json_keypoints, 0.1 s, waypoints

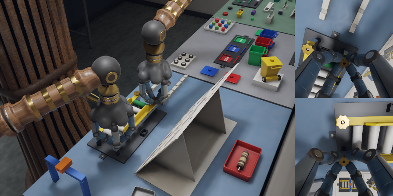R 437 -144 84, -1 1 -100, 72 70 0, 18, tips 0 -19 178, 19 0 178, 0 19 178, -19 0 178. L 435 112 84, 0 0 -100, 36 93 0, 18, tips 0 20 179, 19 1 179, 0 -18 179, -19 0 179. Base. Camera 917 -655 827, -43 64 -63, 84 54 -3
{"right": {"points": [438.0, -145.3, 203.8, 423.6, -157.4, 83.7, 451.2, -130.7, 83.9], "thumb": [0.0, -18.6, 178.3], "index": [18.9, 0.2, 178.4], "middle": [-0.3, 19.4, 178.4], "ring": [-19.3, 0.3, 177.9]}, "left": {"points": [434.7, 111.3, 204.0, 441.9, 129.3, 84.0, 428.1, 93.8, 83.9], "thumb": [0.0, 19.6, 178.8], "index": [18.5, 0.6, 178.6], "middle": [-0.2, -18.1, 178.8], "ring": [-19.4, 0.3, 178.6]}, "base": [0.0, 0.0, 0.000]}

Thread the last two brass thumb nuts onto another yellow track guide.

{"right": {"points": [437.5, -144.1, 204.7, 425.3, -142.7, 84.7, 449.4, -145.5, 84.7], "thumb": [0.0, -6.5, 171.4], "index": [2.2, 0.3, 169.2], "middle": [-1.5, 1.2, 168.4], "ring": [-3.5, -0.5, 169.0]}, "left": {"points": [436.1, 111.9, 204.0, 447.1, 115.6, 83.9, 424.2, 108.3, 84.0], "thumb": [0.0, 7.0, 172.1], "index": [2.5, 1.4, 170.0], "middle": [-0.8, 0.3, 168.1], "ring": [-2.4, -0.2, 169.4]}, "base": [0.2, -0.1, 0.000]}
